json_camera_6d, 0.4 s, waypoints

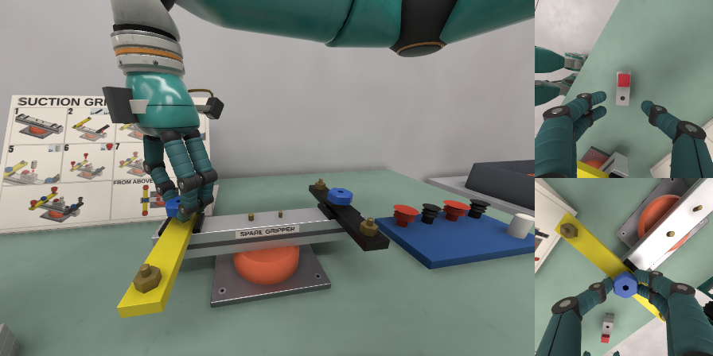R -116 31 237, 1 94 35, 83 19 -52, 28, tips 0 -22 146, 12 22 147, -12 24 147. L -275 89 121, -1 94 34, -68 -26 69, 48, tips 0 33 146, 12 -32 147, -12 -32 147. Base. Head -24 20. Camera 228, 0 -94 -34
{"right": {"position": [-0.116, 0.031, 0.237], "rotation": [0.553, -0.292, 0.780, 0.833, 0.186, -0.521], "gripper": 0.028, "thumb": [0.000, -0.022, 0.146], "index": [0.012, 0.022, 0.147], "middle": [-0.012, 0.024, 0.147]}, "left": {"position": [-0.275, 0.089, 0.121], "rotation": [-0.737, 0.229, -0.636, -0.676, -0.257, 0.691], "gripper": 0.048, "thumb": [0.000, 0.033, 0.146], "index": [0.012, -0.032, 0.147], "middle": [-0.012, -0.032, 0.147]}, "base": [0.000, 0.000, 0.000], "head": [-0.420, 0.350]}

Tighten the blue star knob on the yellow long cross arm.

{"right": {"position": [-0.116, 0.031, 0.236], "rotation": [0.975, -0.077, 0.207, 0.221, 0.337, -0.915], "gripper": 0.013, "thumb": [0.000, -0.011, 0.142], "index": [0.012, 0.014, 0.145], "middle": [-0.012, 0.015, 0.144]}, "left": {"position": [-0.275, 0.089, 0.121], "rotation": [-0.737, 0.229, -0.636, -0.676, -0.257, 0.691], "gripper": 0.048, "thumb": [0.000, 0.033, 0.146], "index": [0.012, -0.032, 0.147], "middle": [-0.012, -0.032, 0.147]}, "base": [0.000, 0.000, 0.000], "head": [-0.420, 0.350]}
